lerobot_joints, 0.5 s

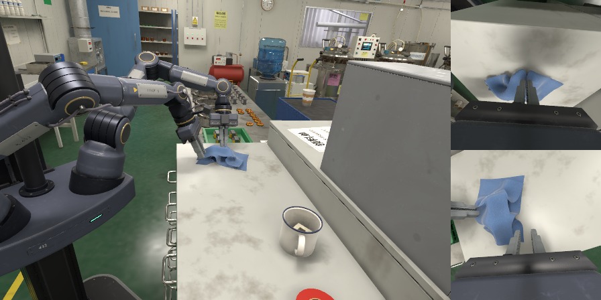R joints -61 76 33 54 -59 66 69, 281 407 54, 32 25 -91, 50 -86 -6, 22. L joints 121 45 90 91 -36 73 -81, 276 552 37, 31 -32 -90, 72 69 0, 3. Torso joints 577. Camera 790 -213 456, -50 75 -43, 82 57 6
{"right_j1.pos": -61.3, "right_j2.pos": 76.2, "right_j3.pos": 33.1, "right_j4.pos": 53.6, "right_j5.pos": -58.8, "right_j6.pos": 65.6, "right_j7.pos": 69.1, "right_grip.pos": 20, "left_j1.pos": 121.2, "left_j2.pos": 44.8, "left_j3.pos": 90.0, "left_j4.pos": 91.5, "left_j5.pos": -36.2, "left_j6.pos": 73.3, "left_j7.pos": -80.7, "left_grip.pos": 3, "t1.pos": 576.8}

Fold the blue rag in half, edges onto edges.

{"right_j1.pos": -62.9, "right_j2.pos": 79.9, "right_j3.pos": 32.8, "right_j4.pos": 52.2, "right_j5.pos": -61.0, "right_j6.pos": 65.0, "right_j7.pos": 74.7, "right_grip.pos": 20, "left_j1.pos": 121.2, "left_j2.pos": 44.7, "left_j3.pos": 90.2, "left_j4.pos": 91.5, "left_j5.pos": -36.1, "left_j6.pos": 73.4, "left_j7.pos": -80.7, "left_grip.pos": 4, "t1.pos": 575.7}
